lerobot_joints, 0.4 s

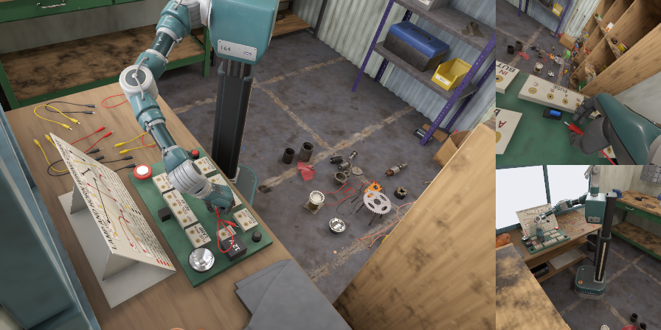R joints 69 12 -88 58 111 -66 -82, 542 85 822, 1 0 -100, -44 90 0, 21, tips 15 29 124, 24 65 125, 6 65 125, -10 40 66, -21 39 59. Torso joints 723. Base. Camera 1211 182 1791, -67 -3 -74, -19 97 14
{"j1.pos": 68.5, "j2.pos": 11.9, "j3.pos": -88.4, "j4.pos": 57.5, "j5.pos": 111.0, "j6.pos": -66.3, "j7.pos": -81.6, "grip.pos": 22, "thumb_x.pos": 14.9, "thumb_y.pos": 28.8, "thumb_z.pos": 124.2, "index_x.pos": 23.6, "index_y.pos": 65.2, "index_z.pos": 125.3, "middle_x.pos": 6.0, "middle_y.pos": 64.6, "middle_z.pos": 124.9, "ring_x.pos": -9.6, "ring_y.pos": 40.3, "ring_z.pos": 66.2, "little_x.pos": -21.4, "little_y.pos": 39.4, "little_z.pos": 59.2, "t1.pos": 722.7, "forward.pos": 0.0, "left.pos": 0.0, "turn_left.pos": 0.0}

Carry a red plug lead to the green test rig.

{"j1.pos": 68.4, "j2.pos": 11.6, "j3.pos": -88.4, "j4.pos": 57.0, "j5.pos": 110.9, "j6.pos": -66.3, "j7.pos": -81.9, "grip.pos": 22, "thumb_x.pos": 15.1, "thumb_y.pos": 29.1, "thumb_z.pos": 124.4, "index_x.pos": 23.6, "index_y.pos": 65.2, "index_z.pos": 125.4, "middle_x.pos": 6.0, "middle_y.pos": 64.6, "middle_z.pos": 124.6, "ring_x.pos": -9.6, "ring_y.pos": 40.4, "ring_z.pos": 65.6, "little_x.pos": -21.3, "little_y.pos": 39.4, "little_z.pos": 59.1, "t1.pos": 722.7, "forward.pos": 0.0, "left.pos": 0.0, "turn_left.pos": 0.0}
